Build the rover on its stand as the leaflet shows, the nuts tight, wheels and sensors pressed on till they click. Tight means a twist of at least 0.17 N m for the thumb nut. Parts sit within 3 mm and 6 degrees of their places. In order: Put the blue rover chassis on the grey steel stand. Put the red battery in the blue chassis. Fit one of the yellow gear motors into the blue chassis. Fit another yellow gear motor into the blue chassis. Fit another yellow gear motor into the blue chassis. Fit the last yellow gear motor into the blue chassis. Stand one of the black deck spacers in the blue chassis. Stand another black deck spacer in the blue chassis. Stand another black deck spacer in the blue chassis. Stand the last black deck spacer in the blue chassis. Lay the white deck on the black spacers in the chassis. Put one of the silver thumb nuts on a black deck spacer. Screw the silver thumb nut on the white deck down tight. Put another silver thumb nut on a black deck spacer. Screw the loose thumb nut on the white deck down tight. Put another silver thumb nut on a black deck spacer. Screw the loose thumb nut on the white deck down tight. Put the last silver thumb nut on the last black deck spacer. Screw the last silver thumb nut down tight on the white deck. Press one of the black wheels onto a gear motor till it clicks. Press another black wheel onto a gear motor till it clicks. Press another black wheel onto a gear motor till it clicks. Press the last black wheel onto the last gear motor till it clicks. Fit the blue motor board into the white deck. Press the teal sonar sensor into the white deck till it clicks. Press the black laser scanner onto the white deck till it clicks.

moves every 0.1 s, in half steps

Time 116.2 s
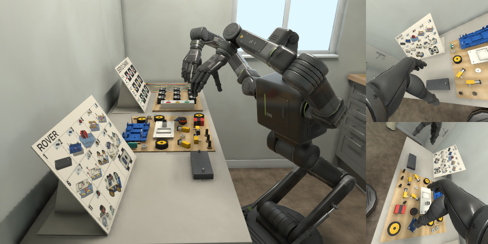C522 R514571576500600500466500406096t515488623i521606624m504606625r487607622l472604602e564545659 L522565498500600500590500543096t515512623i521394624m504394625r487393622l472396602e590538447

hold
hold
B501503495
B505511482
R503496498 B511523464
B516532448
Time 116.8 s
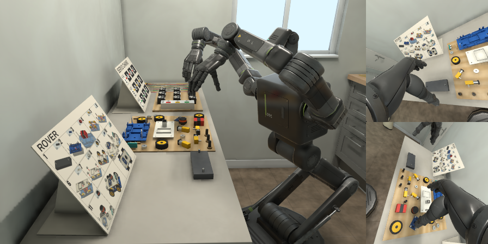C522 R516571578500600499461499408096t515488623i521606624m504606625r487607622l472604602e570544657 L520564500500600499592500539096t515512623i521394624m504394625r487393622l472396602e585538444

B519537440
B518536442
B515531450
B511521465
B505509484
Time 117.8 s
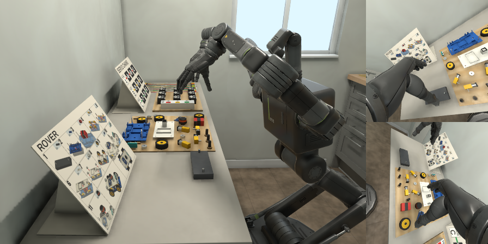C522 R522571580500600500444500417096t515488623i521606624m504606625r487607622l472604602e591545647 L511565502500600500598500520096t515512623i521394624m504394625r487393622l472396602e564538436

hold
hold
hold
hold
hold
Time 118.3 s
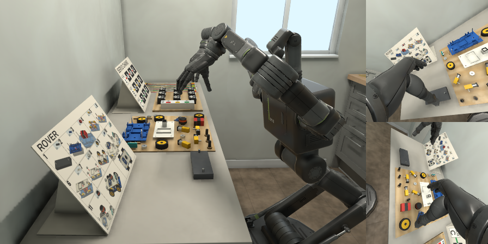C522 R522571579500600500444500417096t515488623i521606624m504606625r487607622l472604602e591545647 L510565502500600500598500520096t515512623i521394624m504394625r487393622l472396602e564538436

hold
L503500498
R502500499e500496503 L502500499e500496500
Re501490504 L502500499e502492499
Re502484506 Le503486498
Re502482506 Le503486498
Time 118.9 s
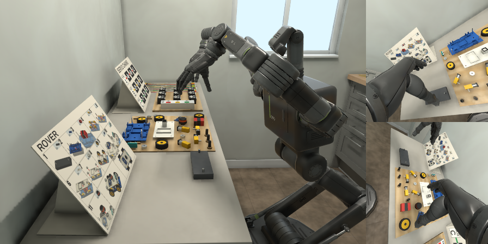C522 R522571579500600500444500417096t515488623i521606624m504606625r487607622l472604602e591543648 L510565502500600500598500520096t515512623i521394624m504394625r487393622l472396602e564537436

Re502478506 Le505482496
Re505474506 Le505480496
Re503470508 Le505476496
Re503468508 Le505474496
R503500498e503466508 Le506472498
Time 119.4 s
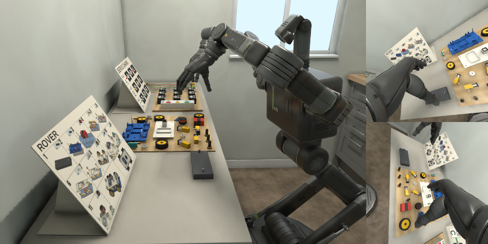C522 R522571579500600500445500417096t515488623i521606624m504606625r487607622l472604602e592536649 L510565502500600500598500520096t515512623i521394624m504394625r487393622l472396602e566531435

Re502466506 Le506472498
Re502466506 Le503472498
Re500466507 Le503474498
Re499464506 Le503472498
Re499464506 Le502472499
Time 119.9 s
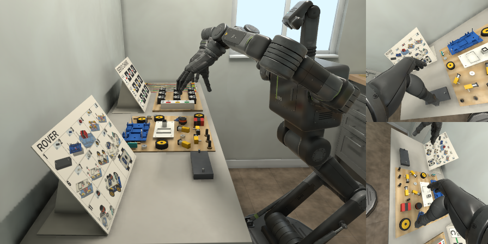C522 R522571579500600500445500417096t515488623i521606624m504606625r487607622l472604602e592527651 L510565502500600500598500520096t515512623i521394624m504394625r487393622l472396602e567524434

Re499462506 Le502472499
Re498462504 Le502470499
R502498499e498462504 Le502470499
Re497462502 Le500472500
R502496499e497468502 L503498498e500476500
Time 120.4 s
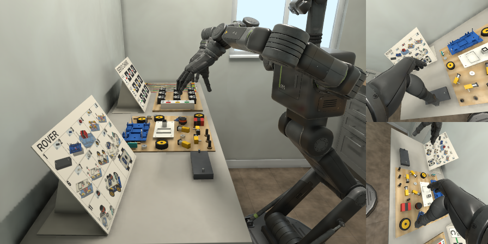C522 R522571580500600500445500417096t515488623i521606624m504606625r487607622l472604602e592517651 L510565502500600500598500520096t515512623i521394624m504394625r487393622l472396602e567517434

Re497474502 Le500480500
Re497480502 Le498484501
Re497482502 Le498486501
R502496496 L502496499
Re498490501 Le498492501
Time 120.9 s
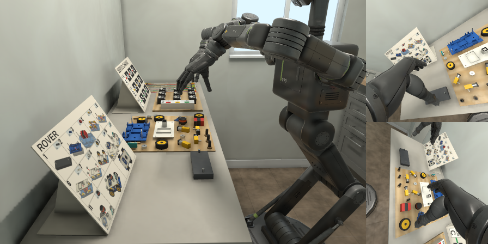C522 R522571579500600500444500417096t515488623i521606624m504606625r487607622l472604602e591511652 L511565502500600500598500520096t515512623i521394624m504394625r487393622l472396602e567513434

hold
R502494499
hold
R502496499
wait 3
Rt500496499i500505498m500502499r500501500
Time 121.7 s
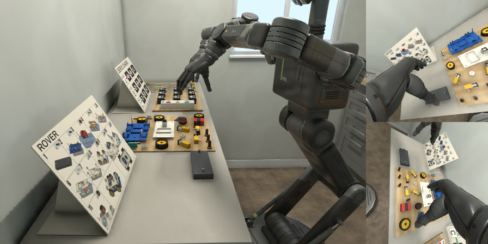C522 R522571579500600500444500417096t515488623i521606624m504606625r487607622l472604602e590510652 L511565502500600500598500520096t515512623i521394624m504394625r487393622l472396602e567513434

Rt500488495i500514493m500509495r500506497l500502499
Rt499482489i500520487m500517489r500512493l499509494
Rt499481486i500519485m500518487r500519486l499513490
Rt500487489m500511491r500514489l498517484
Rt499494494m500508493
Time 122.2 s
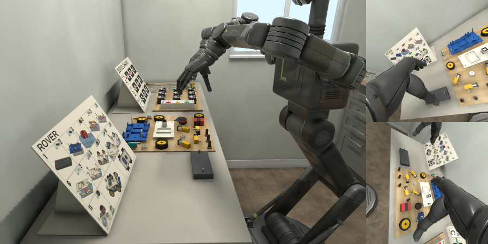C522 R522571579500600500444500417096t514466609i521628609m504626612r487625609l471618592e590510652 L511565502500600500598500520096t515512623i521394624m504394625r487393622l472396602e567513434

Rt498498497r500506495
Rl499503496
Rt502499499
Re500516507
Re496532511
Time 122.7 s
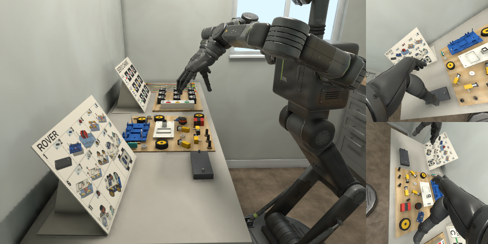C522 R522571579500600500444500417096t515464606i521630607m504630608r487631605l470624585e590511652 L511565502500600500598500520096t515512623i521394624m504394625r487393622l472396602e567513434

R499500498498500501500t500503502i500496503m500497502r500497503l501497504e495546516
R488514501489506509500t500508507i500491507m500492507r500492507l502492508
R477530503479512516500t500512509i500488510m500488510r500488510l502489511e515576526
R470540500475516520500t500510508i500488509m500489509r500487509l501495505e521590527
R453540485473524524500t500508505i500495504m500495504r500494504l500496503e501596514
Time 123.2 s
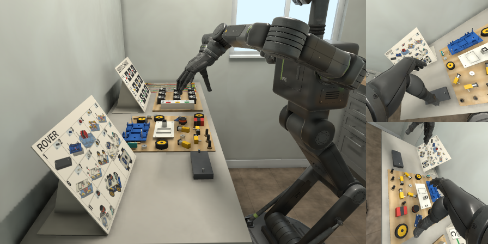C522 R518576580491599489440486422096t515474615i521618617m504619618r487619614l472613596e592527657 L511565502500600500598500520096t515512623i521394624m504394625r487393622l472396602e567513434

R440542471472530526500t500505503i500495503m500495503r500495503e485636507 Le500500500
R429544461474536525500t500504502m500496502e471664489
R421538453480540523500t500500501i500495502m500497501e455680464
R411526440485540519500t500511503i500489504m500493502e433670436
R402520432489544516500t500498499i500501500m500500501e416660403
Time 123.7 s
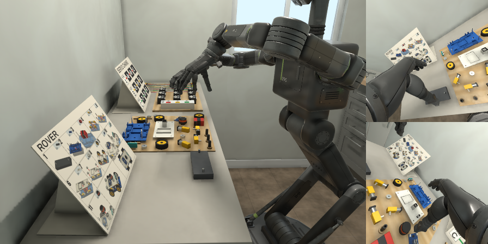C522 R499586570467591476425459447096t515482620i521609621m504612621r487614617l472611598e583566652 L511565502500600500598500520096t515512623i521394624m504394625r487393622l472396602e567513434

R393522423496546511500t500507502i500499501m500499501e403644370
R387522418502548503500t500496499i500505498m500503500
R382524416505546494500
R381530420508544484500
R383538426510538474500
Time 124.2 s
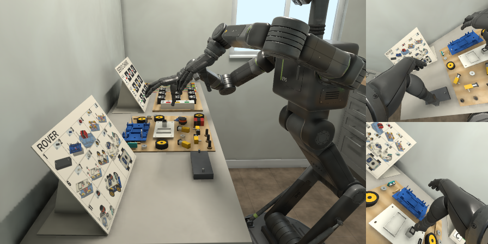C522 R470592551462592490411460478096t515481620i521612620m504613622r487614617l472611598e557590616 L510565502500600500598500520096t515512623i521394624m504394625r487393622l472396602e567513434

R392546442511530469500
R407554458509522465500
R420558471508518464500
R434566483503516465500
R445572492501514469500
